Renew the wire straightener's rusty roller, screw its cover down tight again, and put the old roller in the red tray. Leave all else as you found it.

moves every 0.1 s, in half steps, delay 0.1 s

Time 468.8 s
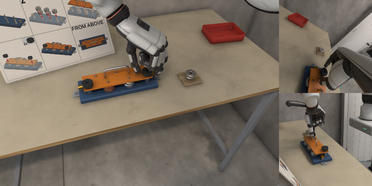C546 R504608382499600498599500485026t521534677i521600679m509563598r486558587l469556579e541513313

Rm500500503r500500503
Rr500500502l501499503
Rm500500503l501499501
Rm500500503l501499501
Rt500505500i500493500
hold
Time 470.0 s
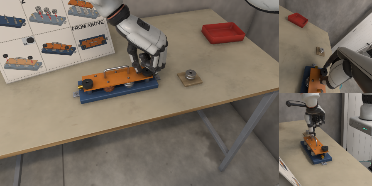C546 R504608382500600498599500485018t521538677i522592679m509562606r486557594l470555584e541513313

Rm500499495r500500496
Rm500500495r500500496l501501496
Rm500500495r500500496l501501497
Rm500500496r500501496l501501497
Rm500500496r500501496l500501497
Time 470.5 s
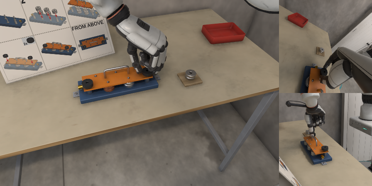C546 R504608382500600498599500485015t522540677i522591678m509562598r486557588l470557579e541513313

Rm500500496r500501496l500501497
hold
Rm500500496r499501496l500501497
hold
Rm500501497r499502498
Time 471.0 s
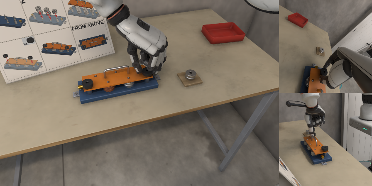C546 R504608382499600498599500485015t522540677i522591678m510562593r486558583l470558575e541513313

hold
Rm500502499r500502499l500500499
hold
R504498499500498500500
R504498499500488500500
R502498500500476500500
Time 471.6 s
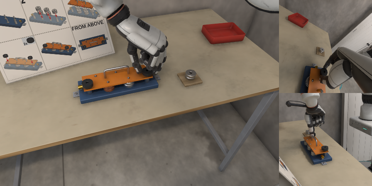C546 R504608382500600498599500486017t522540677i522591678m510564589r486560580l469559572e541513313

R502498500500470502500
R504496499500470502500
R504496499500470500500
R502498500502470500500
R501498498502470501500
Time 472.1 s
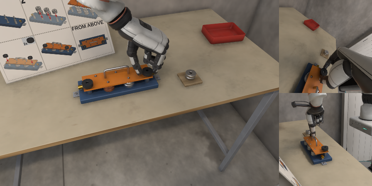C546 R504608382500600497599501515017t522540677i522591678m510564589r486561580l469559572e543507308

R501496498500470502500
R501496498500470502500
R501496498502470501500
R501496498502470501500
R502496500500470500500
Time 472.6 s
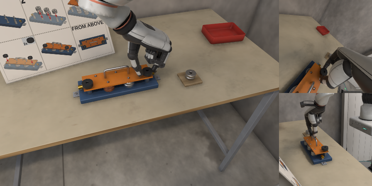C546 R504608382499600498591502542017t522540677i522591678m510564589r486561580l469559572e547501302

R502496500500470500500
R502496500500468502500
R501496498500468502500
R503496497502470501500t499509497
R503496497502470501500
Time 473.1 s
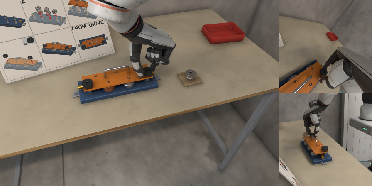C546 R504608382500600497574502567016t523540677i522591678m510564589r486561580l469559572e552496297

R504496499500472502500
R504496499500482502500
hold
hold
R501496498500498500500
